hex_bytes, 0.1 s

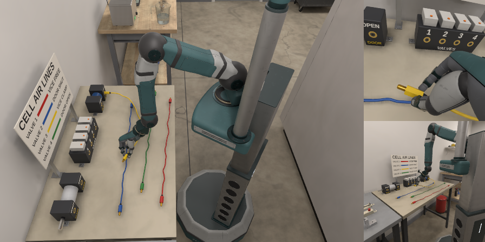R -253 1024 675, -6 89 -45, -89 15 43, 3, tips 16 35 125, 15 62 125, 7 45 63. Base. Camera 1107, 1 75 66, 100 -1 0

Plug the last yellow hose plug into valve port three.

7DE8557B080884B8DAFFF800800800800800800800800800800800800
